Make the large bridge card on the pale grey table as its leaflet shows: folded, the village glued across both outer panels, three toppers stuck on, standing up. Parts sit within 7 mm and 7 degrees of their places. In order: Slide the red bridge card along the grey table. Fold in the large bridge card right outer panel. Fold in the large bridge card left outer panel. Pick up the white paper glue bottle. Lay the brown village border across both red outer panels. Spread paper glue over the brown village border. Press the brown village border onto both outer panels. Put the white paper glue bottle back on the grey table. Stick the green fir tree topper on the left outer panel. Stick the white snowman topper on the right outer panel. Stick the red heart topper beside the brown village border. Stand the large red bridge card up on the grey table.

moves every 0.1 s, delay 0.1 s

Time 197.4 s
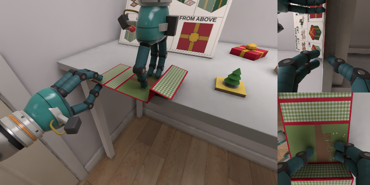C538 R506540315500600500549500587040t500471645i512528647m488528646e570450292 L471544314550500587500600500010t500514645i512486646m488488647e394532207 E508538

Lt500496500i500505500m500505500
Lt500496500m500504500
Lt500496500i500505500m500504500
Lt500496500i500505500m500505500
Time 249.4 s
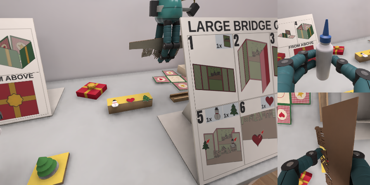C532 R515524338500600501528501404000t500492644i512508646m488509646e584442321 L443530279485508599597521513025t500522645i512480647m488479646e429540151 E462532

R473498490
R472495490
R472494490t500502501i500497500m500497501e475494504
R472496490
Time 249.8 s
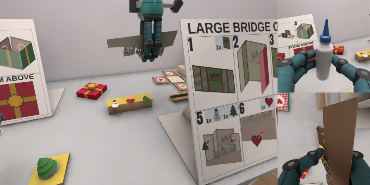C531 R502524331500600500527500404000t500493644i512507646m488507646e572441320 L441532276486508599597521512025t500522645i512480647m488479646e426541149 E462532

R472496489m500497501
R472495489t500502499m500499499
R472497489t500504498i500497499m500497498
R473498488i500496499
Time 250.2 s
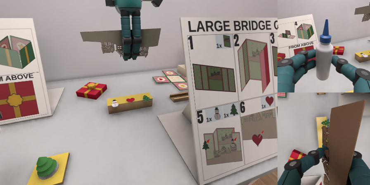C532 R491522329501600500528500404000t500495645i512505646m488505646e562440325 L443531278485508599597521513025t500522645i512480647m488479646e429540151 E462532

R474497487e475497499
R476498487
R479499488m500498500
R483499489
